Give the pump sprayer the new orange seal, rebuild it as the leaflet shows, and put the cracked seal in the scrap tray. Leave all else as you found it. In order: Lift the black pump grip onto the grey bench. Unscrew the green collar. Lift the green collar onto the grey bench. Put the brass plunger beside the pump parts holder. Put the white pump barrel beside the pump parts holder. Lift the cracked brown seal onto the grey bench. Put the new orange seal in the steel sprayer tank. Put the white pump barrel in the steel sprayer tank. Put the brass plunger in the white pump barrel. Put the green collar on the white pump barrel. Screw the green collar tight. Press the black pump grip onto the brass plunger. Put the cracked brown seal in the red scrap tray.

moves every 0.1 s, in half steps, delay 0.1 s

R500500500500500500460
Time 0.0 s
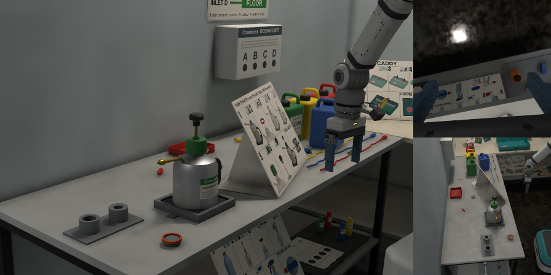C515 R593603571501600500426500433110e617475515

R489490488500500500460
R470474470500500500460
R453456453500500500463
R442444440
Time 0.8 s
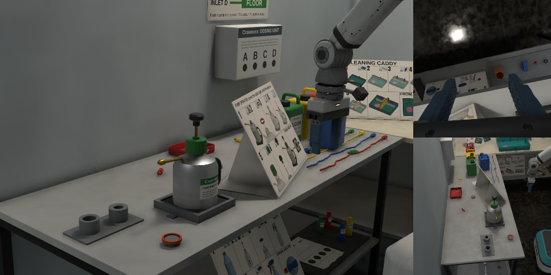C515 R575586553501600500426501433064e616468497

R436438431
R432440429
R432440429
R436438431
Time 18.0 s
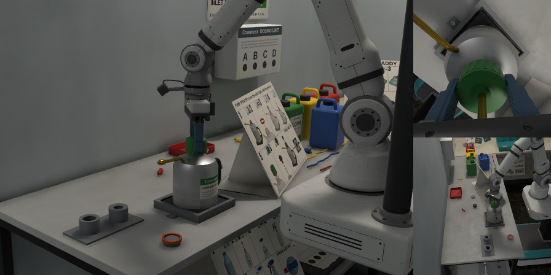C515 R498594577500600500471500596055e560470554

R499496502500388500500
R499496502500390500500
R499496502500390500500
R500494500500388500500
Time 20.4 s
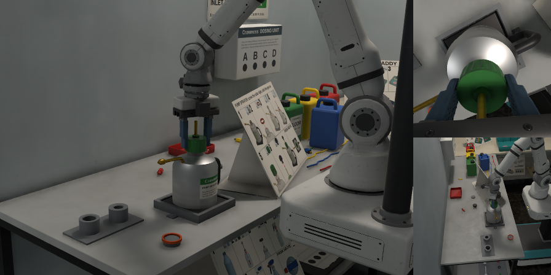C515 R498593577500600500582500558055e560470554

R500492500502436501511
R500492500502478501500
hold
R503498499500500500500
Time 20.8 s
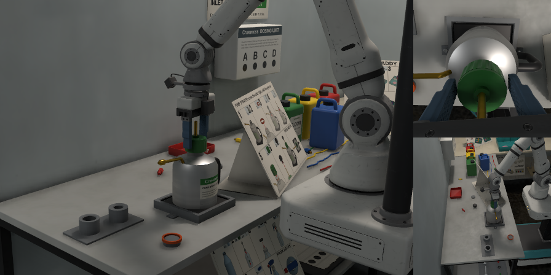C515 R497592577499600500553500585066e561470554

hold
R500502500500508500500
R500500500500548500500
R502500501500588500500
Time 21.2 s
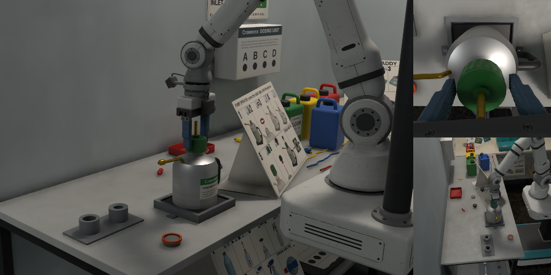C515 R497592577499600500559500581066e561470554

R502500501500608500500
R501500498500610500500
R500500500500610500500
R500500500500612500500
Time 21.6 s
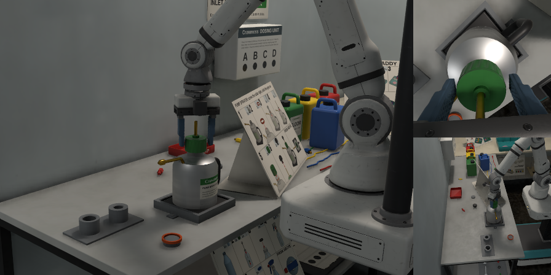C515 R498593577499600501599501515066e561470554

R500500500500612500500
R500500500500612500500
R500500500500612500500
R500500500498610499500
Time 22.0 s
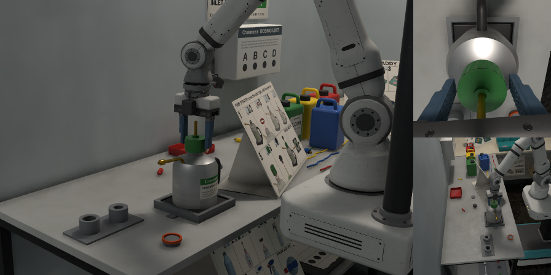C515 R498593577500600501577501436066e561470554

R501500498498610499500
R501500498500612500500
R501500498500612500500
R500498500500612500500
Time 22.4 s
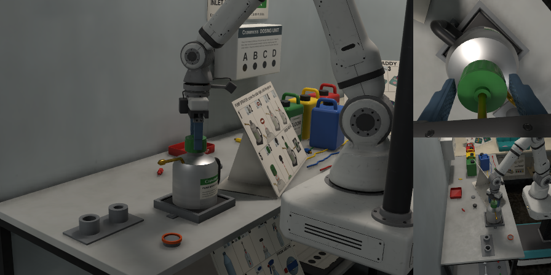C515 R498593577501600500504500400066e561470554

R500498500500610500500
R500500500500610500500
R500500500500612500500
R499500502500612500500
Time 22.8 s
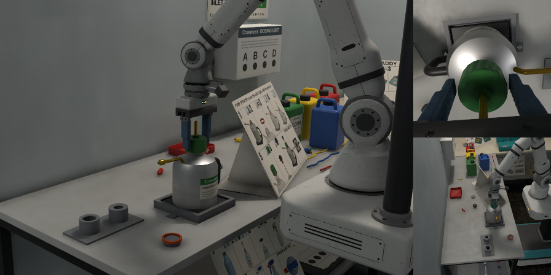C515 R498593577501600500428500430066e561470554

R500500500500610500500
R500500500500610500500
R500498500500612500500
R500498500500612500500
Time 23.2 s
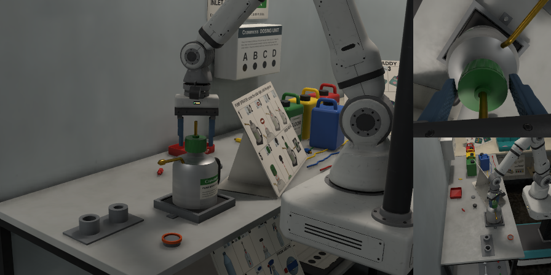C515 R497593577500600499400500506066e561470554

R500500500500612500500
R501500498500612500500
R500500500500610500500
R502500501500610500500
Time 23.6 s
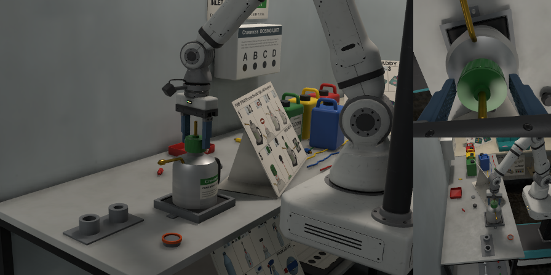C515 R497593577500600499438501579066e561470554

R502500501500612500500
R500500500500604500460
R500498500500564500460
R499498502500522500460
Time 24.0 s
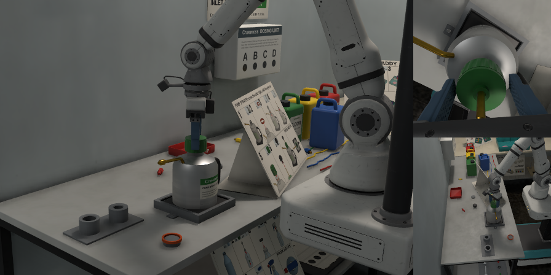C515 R498593577499600499511501599064e561470554

R500500500502504501460
R499500502502500501490
R501500503500498500490
R501500503500498500490
hold
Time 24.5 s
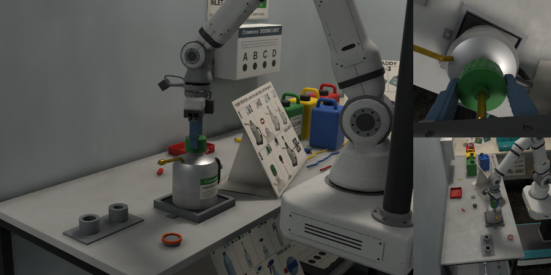C515 R497593577499600499515501599055e561470554

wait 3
R499500502500454500500
R499500502500406500500
R499500502500388500500
R499500502500388500500
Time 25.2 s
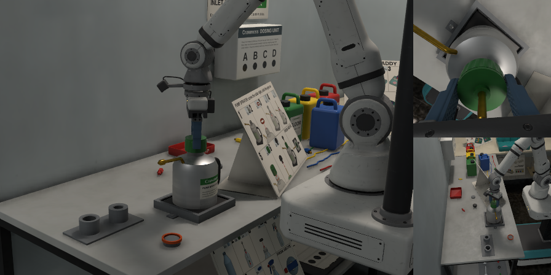C515 R497593577499600499482501598055e561470554

R502500501500386500500
R502500501500386500500
R502500501500388500500
R502500501500388500500
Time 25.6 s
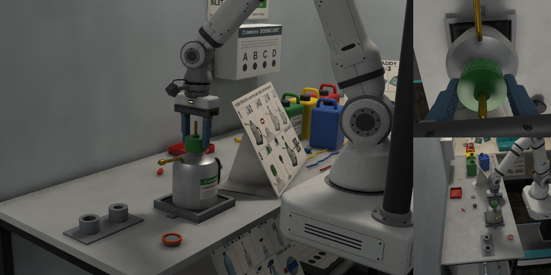C515 R497592577500600499415500552055e561470554

R500500500500386500500
R499500502500386500500
R502500501500388500500
R502500501500390500500
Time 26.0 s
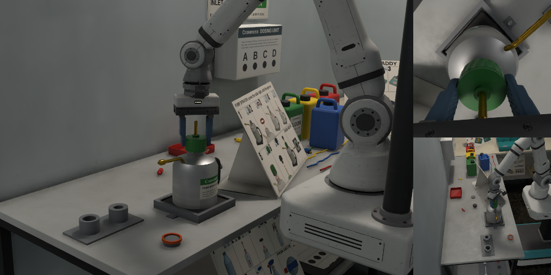C515 R497592577501600499408500461055e561470554

R502500501500388500500
R503498499500388500500
R503498499500390500500
R503498499500388500500
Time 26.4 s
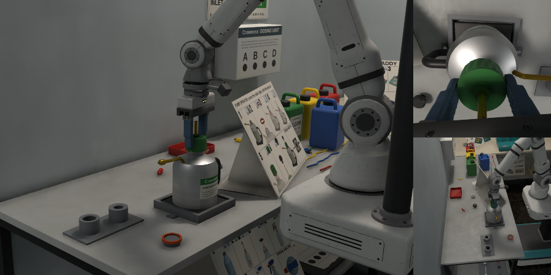C515 R497592577501600500458500409055e561470554

R503498499500388500500
R502500501500388500500
R502500501500388500500
R500498500500390500500
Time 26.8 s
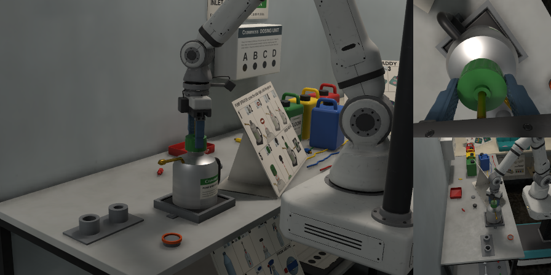C515 R498592577500600501539500408055e561470554

R500500500500390500500
R499500502500388500500
R499498502500388500500
R501498503500388500500
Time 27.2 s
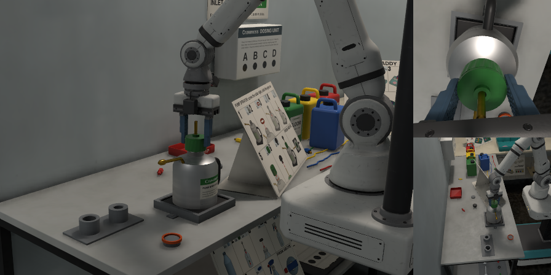C515 R498592577500600501594500467055e561470554

R501498503500388500500
R501498503500388500500
R501498503500390500500
R499498502500396500514
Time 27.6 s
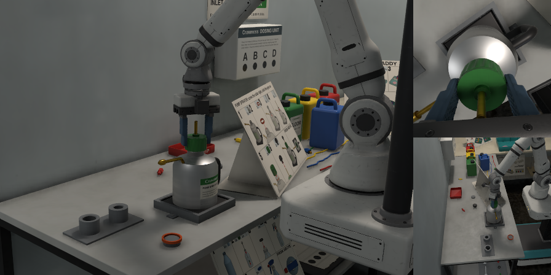C515 R498592577499600500587500549055e561470554

R499498502500434500511
hold
hold
R500500500500508500500
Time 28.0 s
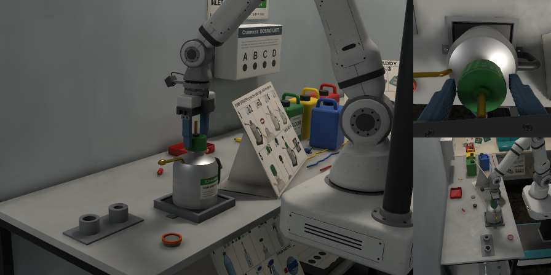C515 R497592577499600500553501584066e561470554

R500500500500544500500
R500500500500582500500
R503500499500600500500
R503500499500604500500
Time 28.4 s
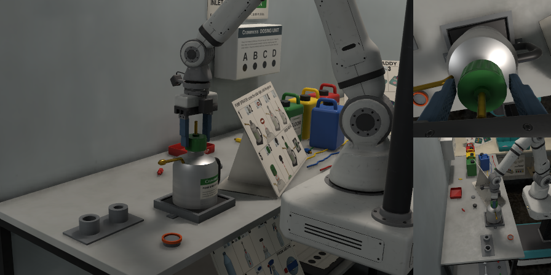C515 R497592577499600500577501563066e561470554

R500500500500606500500
R499500502500606500500
R500500500500604500500
R500500500500604500500
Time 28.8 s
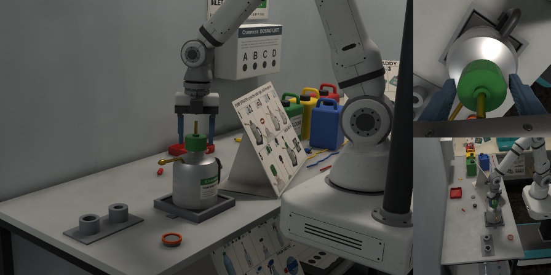C515 R498592577499600501598501480066e562470554

R498500499500604500500
R498500499498598499460
R500500500498562499460
R500498500500522500460
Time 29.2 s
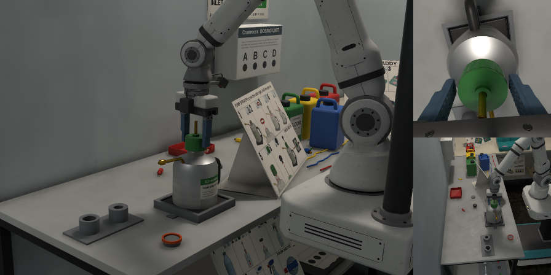C515 R498592577500600500565500424065e561470554

R500498500500502500460
R499498502500500500490
R499498502502500501490
R499498502500500500490
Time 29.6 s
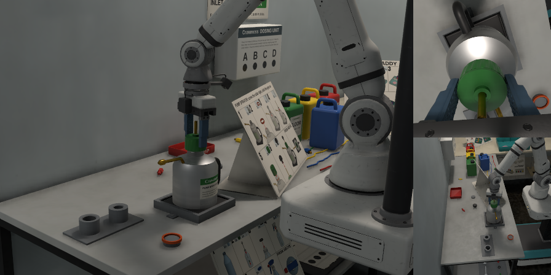C515 R498592577500600500556500417055e561470554

hold
hold
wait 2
R500498500502452501500
R500498500502404501500
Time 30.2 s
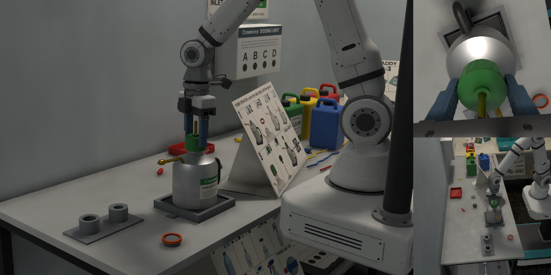C515 R498592577500600500560500420055e561470554

R499498502500386500500
R499498502500386500500
R500498500502386501500
R500498500502386501500
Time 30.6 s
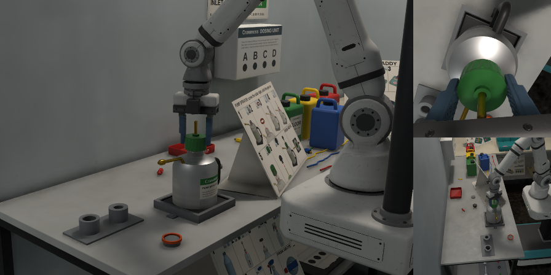C515 R498592577500600500600500491055e561470554

R500498500500386500500
R500498500500390500500
R500496500500406500500
R500492500500426500500
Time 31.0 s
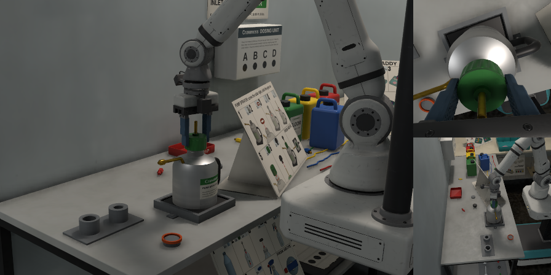C515 R497591577500600501574500567055e561470554

R502488501499458502500
R502488501499486502500
R502492501500498500500
hold
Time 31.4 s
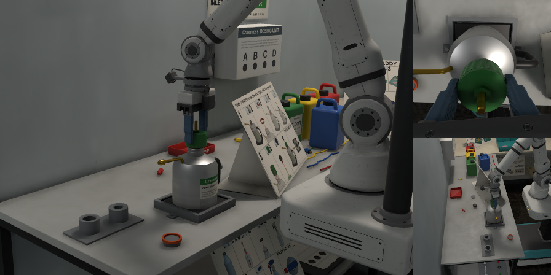C515 R498589578499600500554501584055e563469553

hold
R501474498
R499446497
R497430501
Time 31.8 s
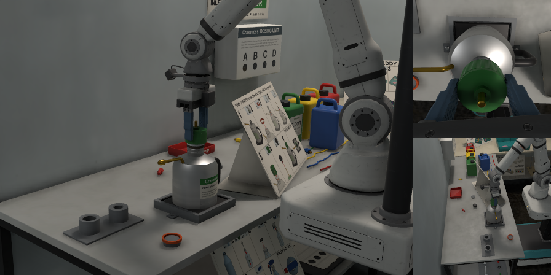C515 R497585577499600500554500584055e564468553

R498430503
R501446503
R504462498
R503480499
